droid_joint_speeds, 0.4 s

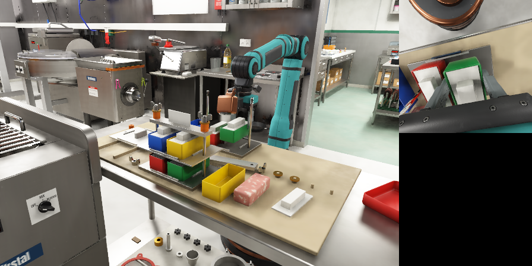R joints 16 -16 116 0 81 2, 470 -115 103, -1 0 -100, 30 95 0, 63. Base. Camera 1561 106 465, -88 -32 -34, -35 94 1

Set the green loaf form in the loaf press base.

[0.00, -0.04, 0.13, -0.01, -0.20, 0.02, 0.52, 0.000, 0.000, 0.000]
